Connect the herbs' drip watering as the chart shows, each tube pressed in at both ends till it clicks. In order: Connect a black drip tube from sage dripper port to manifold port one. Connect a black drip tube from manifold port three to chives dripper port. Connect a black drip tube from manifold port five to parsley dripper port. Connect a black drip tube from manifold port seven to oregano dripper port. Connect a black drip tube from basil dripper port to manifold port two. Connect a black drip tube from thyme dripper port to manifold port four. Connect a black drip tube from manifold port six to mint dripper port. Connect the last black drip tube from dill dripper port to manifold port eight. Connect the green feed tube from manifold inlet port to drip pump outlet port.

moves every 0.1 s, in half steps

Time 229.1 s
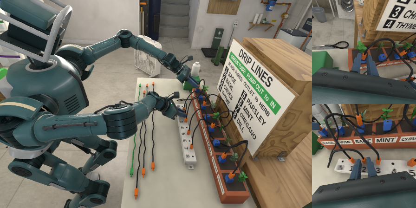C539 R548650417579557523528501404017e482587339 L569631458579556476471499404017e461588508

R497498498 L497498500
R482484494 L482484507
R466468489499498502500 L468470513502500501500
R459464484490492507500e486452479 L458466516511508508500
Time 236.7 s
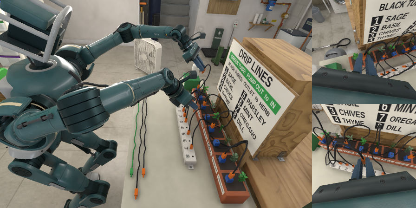C539 R550618392570569521539488409011e469562322 L569603450568570478460510409010e466576497

R494586515526518482500 L515552444477482480500e502510504
R496580509524516485500 L509562462478484483500e500516510
R498568506518512489500 L503562480481490488500
R499556502512508491500 L501556488489494492500
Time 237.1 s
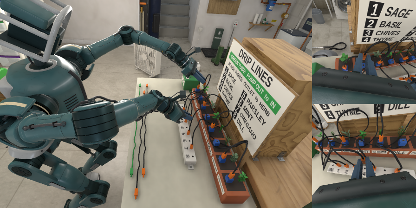C539 R549635394578558523529499404011e473570321 L571615442578558475470500405010e466580498

R501540498 L499544494495496496500
R503530500501502498500 L498532499
R503516500 L499518502
R500506500
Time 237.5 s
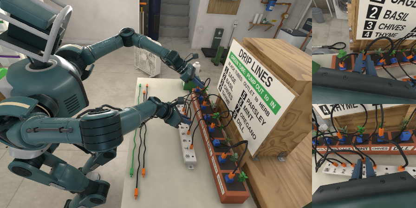C539 R549640394580556523528500404011e476576321 L571621442579557476471499404010e467583499

hold
hold
R498514506500500503500 L499512494
R496528512e508512513 L496524489
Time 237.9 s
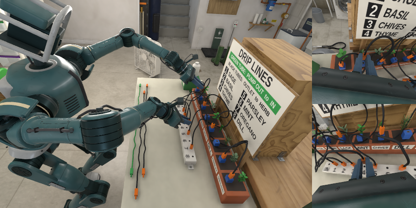C539 R549642395579557523528500404011e476576321 L570623441579557476471499404010e467583499

R496530512e509514512 L494530491
R498524506e507512508 L496526495
R499520502 L500522497
R500520500 L501522498
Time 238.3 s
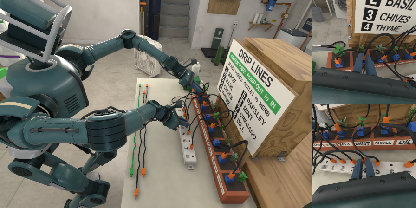C539 R548647396579557523528500404011e478579323 L570628440579557476471499404010e468586499

R501518498 L500520500
R501522498 L500522500
R500530497 L502532501e505510496
R500534497500500503500 L502536501e506510495
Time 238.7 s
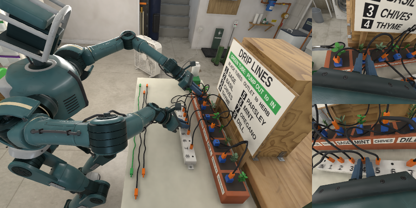C539 R548649396580555524528500404011e479582323 L570630440580555475471499404010e468587499

R500532497 L502536501e505510496
R500524497 L502530501e504504495
R500512497 L502514501
R500500497 L500500500
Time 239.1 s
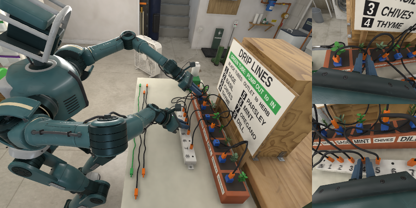C539 R548650396579556524528501404011e479583323 L570631440579556475471499404010e468587499

R497496498 L500498500
hold
L499498502
hold
R497496498
hold
R497498498
R497500498
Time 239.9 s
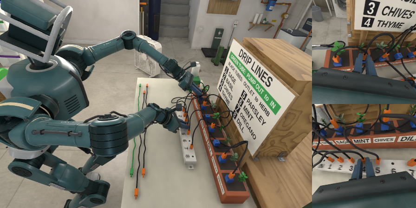C539 R548650396579557524528501404011e479582323 L570631440579557476471499404010e468586499

R498500499500500500514 L500498500500500500514
R498500499499500502506 L500498500500500500506
hold
hold
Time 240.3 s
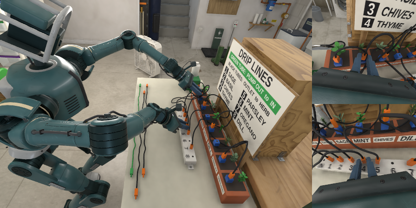C539 R548650396578557524528501404017e479582323 L570631440579557475471499404016e468586499

R492492497e497490498 L489494504502500501500
R479480494e492478491 L473478510
R467470490496496502500e484464485 L458464513508504503500
R462468487486490509500 L450462517516512512500
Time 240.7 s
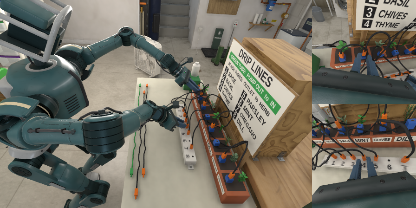C539 R543645395577559524530498405017e477578321 L563626442577560476469502405016e465583502

R462470481478484516500e472446487 L447466520524518518500
R462474477476482519500e472460477 L447468520526520519500
R463478470476480519500 L446472522526520519500
R464480468474480521500 L445476526524518521500
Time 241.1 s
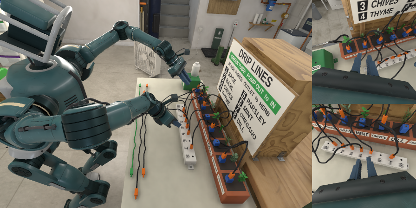C539 R535640389565573522544487411017e470568317 L551619447564574479454514412016e459576506

R465482464473480520500 L444482531524518521500
R467486460473480520500 L446488535527518520500
R468490459473480520500 L447496537527518520504
R468490459474480521500 L446500539526518519500
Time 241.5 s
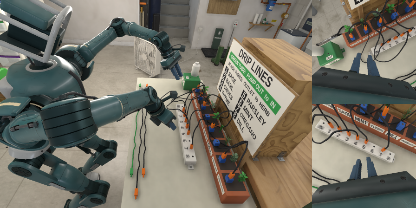C539 R527637380550585514560477423017e465561313 L539617455550586487440523423020e454573509

R468492456474480521500 L447506540526520519500
R469492454473480520500 L452512541527520520500e484488508
R468494456473480520500 L452514544526518522500
R468492459473480520500 L449514544524518521500
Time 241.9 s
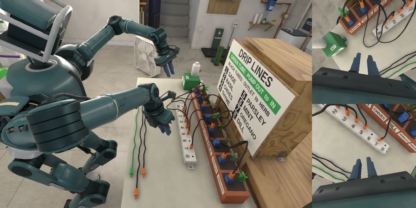C539 R520635370536593503574474438017e462560309 L528619464535594498426526437020e450571512

R467492458473480520500 L449514544526518519503
R468492459473482520500 L450512543526518519500
R470492457473482520504 L452514541526518519496
R470492457473480520500 L452514544526518519500
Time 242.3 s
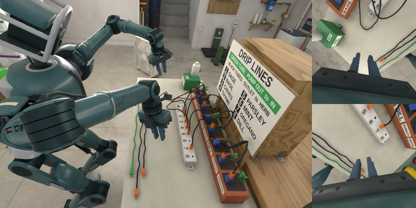C539 R513633361522597488586474455021e460559309 L517622473522597512415525454020e447571514

R468494456474480521500 L451514545526518519500
R468496456476482519497e492490504 L452516544526518519500
R470500457474482518500e495490506 L453520542526518519500e488496506
R468504459473480520500e506508499 L453522542526518519500
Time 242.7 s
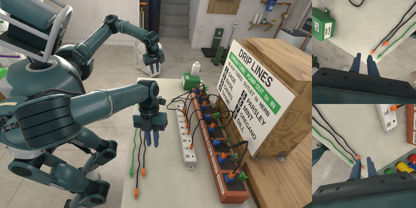C539 R506632352512595471594480473018e459557309 L507626483511595529406520471019e444572516

R471512458473480520500e512518494 L454528541527518520500
R474520461473480520500 L460536537526516519504
R478528466473480520500 L466544532526516519500
R482540474473482520500 L472552527526518519497
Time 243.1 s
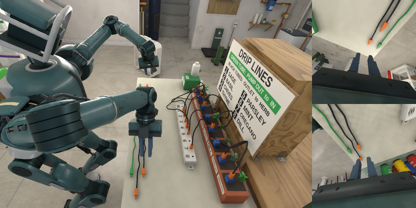C539 R501637344504589454599491491018e462560309 L498635490503589546401510487023e443573518

R489546482477484518500 L482554517524518518500
R494546491481484516500 L488554509522516517500
R498538496487488510500 L494548505515512514500
R500530500494496505500 L498538503
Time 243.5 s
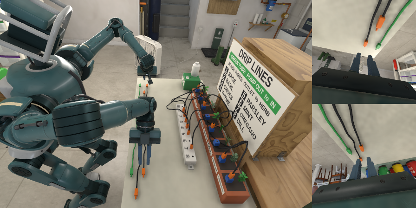C539 R500646342500582443600501502018e468564315 L496646492499582557400500498021e449575515

R502520501e512518501 L500524503502500501500
Re506514495 L500512500
R500502500
hold
hold
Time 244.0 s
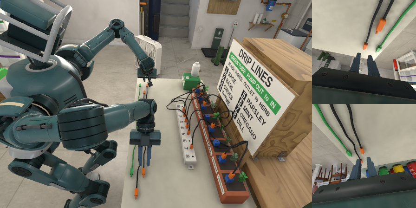C539 R500648342500582443600501501018e469567315 L496649493498582558400500498021e450577514

R500518500500500497500 L502516497
R498534499e512526497 L504532495498500499500
R498538499e517538490 L502536497e510526500
R500532500e514532495 L501530498e509526504
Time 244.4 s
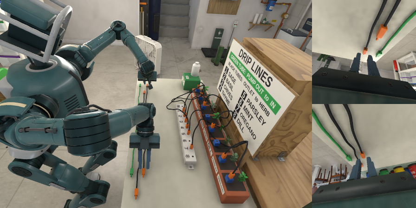C539 R500654342501582443600500501018e472571314 L496654492499582557400500497021e452580514

R499526502 L500524500500498500500
R499520502 L500518500
R500510500 L501510498
hold
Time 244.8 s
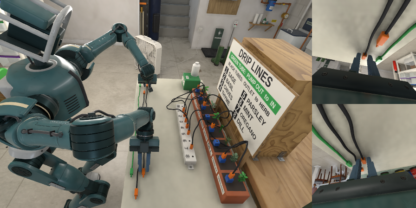C539 R500658342501582443600500501018e473574315 L496658492498582557400500497021e453582514

hold
R500500500500500500482 L500498500500500500479
hold
hold
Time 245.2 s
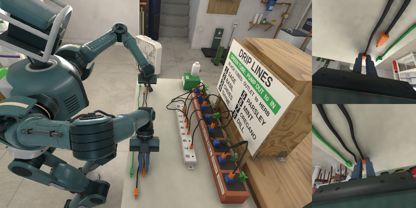C539 R500658342501582443600500501011e473574315 L496658492498582557400500497011e453582514

hold
R500496500 L500496500
R499480504501502498500 L500476497497500498500
R500458507505504496500 L500452493494496495500
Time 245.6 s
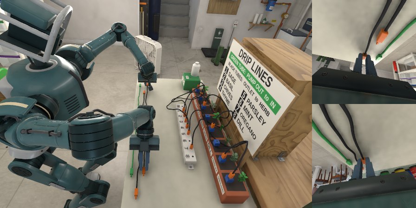C539 R500656342501582443600500501011e473573314 L496655491499582557400501497011e452581514

R501440508513508490500 L500428487487490490500
R503428510521514486500 L503410482481486486500
R506420512523518482500 L510404480478482483500
R511416516523518482500 L518404479476482482500e471472506
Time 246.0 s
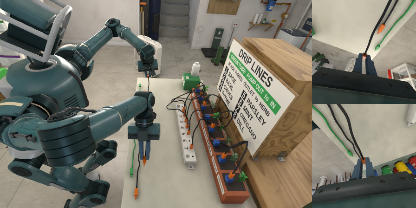C539 R501639345506590456599488489011e465567307 L498635487503590543402511484011e445577518

R518414516525518484500 L531406476476482482500
R524414515526520482500e464472478 L543408473476482482500
R536420515527520480500 L561416469474482481500
R546428515524518481500 L575428467474482481500
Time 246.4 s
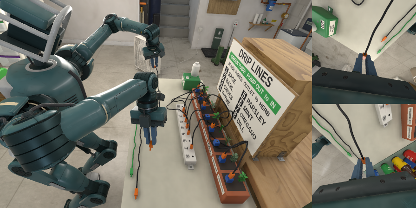C539 R507621348513595473594479472011e458561302 L509615481511596526407520468011e444571516

R558438513524518481500 L585444467476482482500
R569444512527520480500 L591456466476482479500
R577454511526520482500 L595468467476482479500
R584462511524518481500 L600476467476482479500e538494459
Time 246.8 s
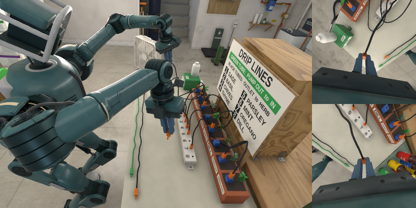C539 R522609351524597489585474454011e458561302 L529606474522597511416524451011e452568508

R587474511524518481500 L602480467476482479500
R588478509526518479500e516508512 L600480463476482479500
R587482508526518479500e516508515 L596482452476482479500
R587484511526520479500 L592484444476482479500
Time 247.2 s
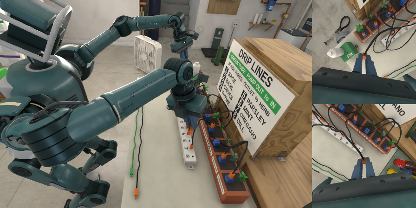C539 R542604353537593504573474437011e462563305 L550601464536593497428525435011e462568497

R585484517526520479500 L582486431476482479500
R578482529526518479500 L567490421476482479500
R547486551526518479500 L550494407476482479500
R514494568526520479500 L536498399476482479500
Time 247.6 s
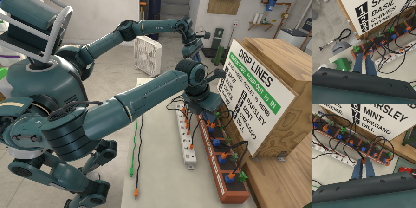C539 R555601361551585514559478422011e466566310 L564599446550585486441521422011e469570486

R487518568526520479500 L525498396476482479500
R472546557524518481500 L521500396474482481500
R474570541524518481500 L517506390474482481500
R481580528526518482500 L513512392476484479500e510494467
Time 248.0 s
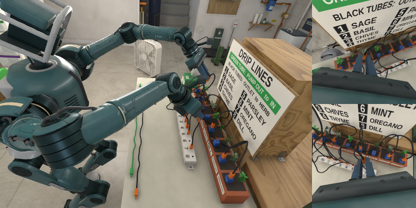C539 R550612372566572520544485411011e464566306 L568599423564574479456513411011e472571479

R487586518528518483500 L515526401476484479500e509496464
R491582508525518484500 L515542414476484482500
R496574505522516484500 L511556436479484484500
R499564504520514487500e517548490 L508560456482486487500
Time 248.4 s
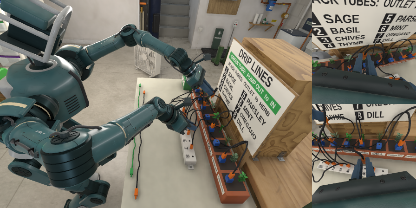C539 R549628374575561523533495406011e466574302 L571608408575562477466505406011e474571472

R499552502514508491500e513540492 L502556474486492492500
R500544500506504495500 L500552487491496496500
R501536498 L500542497495496496500
R501528498 L500532500
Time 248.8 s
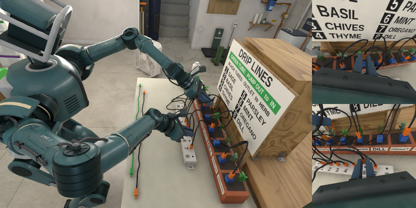C539 R549638375579556524529500404011e469582301 L571619404579556476471499404011e476575471

R501516498 L500516500500500500500
hold
hold
hold
hold
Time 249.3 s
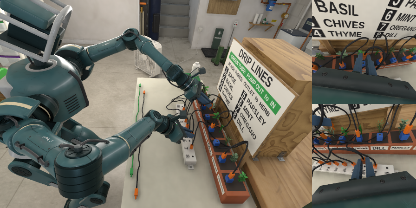C539 R549640375579556524529500404011e469583301 L571621404579556476471499404011e476576471

R499512504500502500500 L499516494
R500526510 L496532489
R501530508 L497536490
R499526504 L498530496
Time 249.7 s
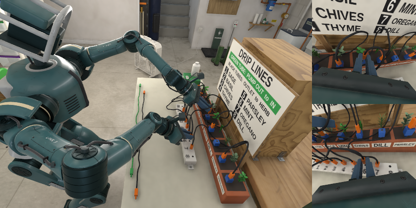C539 R549644376579556523528500404011e471586302 L571626402579556476471499404011e477578470

R499520502e505506506 L500524500
R500518500 L499520502
R501518498 L500520503
R501522498 L500524503
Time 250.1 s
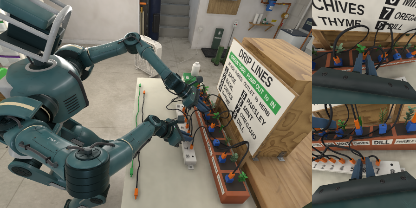C539 R549648376580556524528500404011e472588303 L570630402579556475471499404011e478580470

R500530497 L502530504
R500534497 L502536504e504510495
R501534498 L502536504
R501524498 L502526504
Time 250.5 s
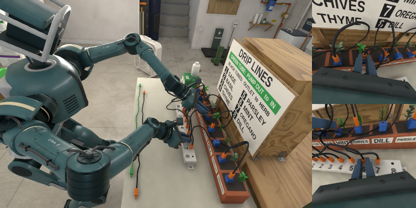C539 R549649376581554524528500404011e472591303 L570632402580554475470499404011e479581470

R501514498 L502514504
R501502498 L502502504
R500500500 L501500506502498504500
hold
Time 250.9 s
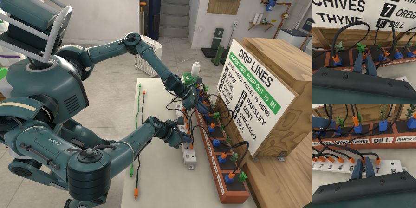C539 R549649376579556523528500404011e472590303 L570632402579556475470499404011e478581470

hold
hold
R500498500499500502515 L501498506502498501514
R500498500499500502506 L501498506502498501506
L500498503
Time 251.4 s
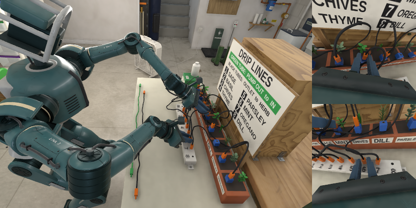C539 R549649376579557523528500404017e472589303 L570631403579556476471499404017e478581470

hold
R498498499 L497498500
R487486498 L481484506
R472474494e485476486 L462468514502502501500
